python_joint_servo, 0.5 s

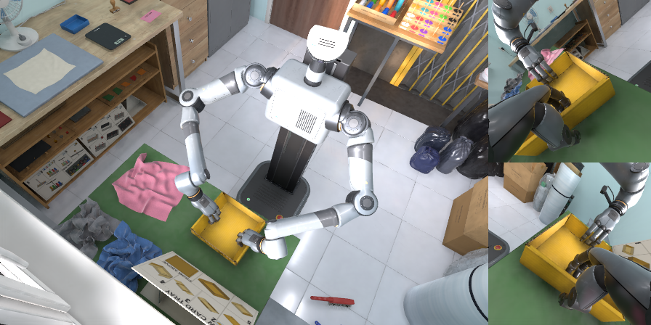R joints 45 54 -58 94 95 -56 -52, 548 -133 26, 0 -2 -100, 5 100 -2, 40, tips 17 24 124, 27 81 125, 6 81 125, -15 75 122. L joints 49 45 -57 86 95 -62 -59, 562 95 24, 0 2 -100, 9 100 2, 41, tips 17 -24 123, 27 -83 125, 6 -81 125, -15 -76 122. Torso joints 658. Base. Camera 959 192 1274, -49 -23 -84, -53 84 8
right.servo_j([0.789, 0.937, -1.017, 1.647, 1.656, -0.973, -0.902])
right.gripper.move(0.040)
right.move_thumb(0.017, 0.024, 0.124)
right.move_index(0.027, 0.081, 0.125)
right.move_middle(0.006, 0.081, 0.125)
right.move_ring(-0.015, 0.075, 0.122)
left.servo_j([0.847, 0.778, -1.001, 1.497, 1.661, -1.087, -1.025])
left.gripper.move(0.041)
left.move_thumb(0.017, -0.024, 0.123)
left.move_index(0.027, -0.083, 0.125)
left.move_middle(0.006, -0.081, 0.125)
left.move_ring(-0.015, -0.076, 0.122)
torso.move(0.658)
base.move(0.000, 0.000, 0.000)

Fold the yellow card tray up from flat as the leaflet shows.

right.servo_j([0.789, 0.931, -1.014, 1.631, 1.661, -0.975, -0.912])
right.gripper.move(0.019)
right.move_thumb(0.017, 0.032, 0.123)
right.move_index(0.026, 0.074, 0.125)
right.move_middle(0.006, 0.076, 0.124)
right.move_ring(-0.015, 0.077, 0.121)
left.servo_j([0.845, 0.772, -0.995, 1.482, 1.668, -1.086, -1.040])
left.gripper.move(0.030)
left.move_thumb(0.017, -0.032, 0.122)
left.move_index(0.026, -0.077, 0.125)
left.move_middle(0.006, -0.077, 0.125)
left.move_ring(-0.015, -0.077, 0.121)
base.move(0.000, 0.000, -0.001)
